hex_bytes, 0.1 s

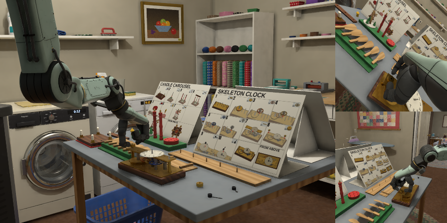R -137 337 1255, 0 100 -1, 69 1 72, 15, tips 22 32 128, 23 81 130, 8 53 89, -13 49 80. Base. Camera 415, 0 16 99, 100 3 0

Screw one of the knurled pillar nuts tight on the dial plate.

80A80C7FF81B8036C8DD2800800800800800800800800800800800800800800800
